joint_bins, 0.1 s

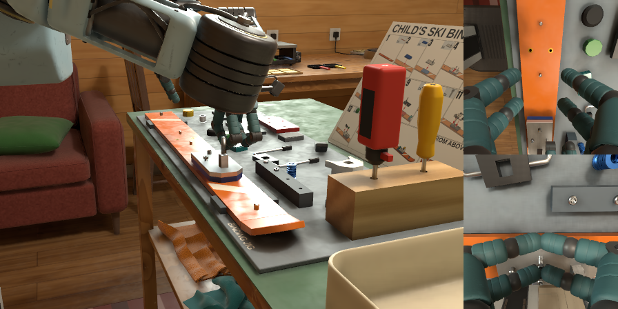R joints 64 40 -77 117 -110 96 -17, 393 -134 869, 0 0 -100, 0 -100 0, 0, tips 19 -6 108, 19 6 108, -19 8 109, -19 -8 109. L joints 86 39 -88 125 -93 91 86, 355 59 943, 0 0 -100, 100 0 0, 40, tips 19 28 131, 19 -28 131, -19 -28 131, -19 28 131. Torso joints 680. Base. Camera 89 -955 1140, 32 90 -30, 94 -34 0

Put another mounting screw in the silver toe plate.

128 128 128 128 128 128 128 0 128 128 128 128 128 128 128 128 128 128 128 128 128 128 128 128 128 128 128 92 128 128 128 128 128 128 128 128 128 128 128 128 128 128 128 128
